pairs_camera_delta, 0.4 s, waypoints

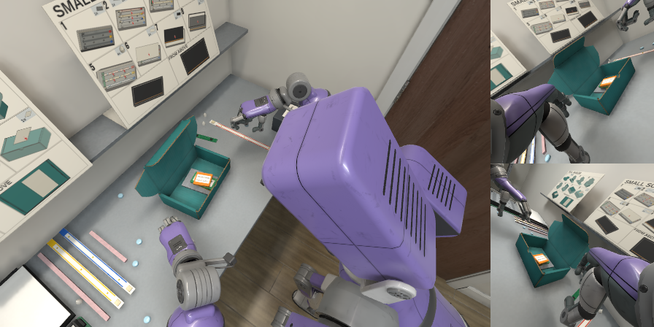R -2 -110 845, -34 57 75, -92 -5 -38, 30, tips 16 16 107, 16 77 107, 6 43 74, -10 40 66. L -173 201 685, -20 30 93, 54 83 -15, 82, tips 15 7 124, 19 -103 125, 4 -77 122, -13 -62 116. Base. Camera 1620, 0 -56 -83

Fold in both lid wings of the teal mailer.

R: thumb thumb_x=+0 thumb_y=+1 thumb_z=+0 middle middle_x=+0 middle_y=+0 middle_z=+0 ring ring_x=+0 ring_y=+0 ring_z=+0 | L: position x=+0 y=+0 z=+0 grip=+14 thumb thumb_x=+0 thumb_y=+5 thumb_z=-1 index index_x=+3 index_y=-2 index_z=-1 middle middle_x=+0 middle_y=-30 middle_z=+3 ring ring_x=+0 ring_y=-45 ring_z=+6
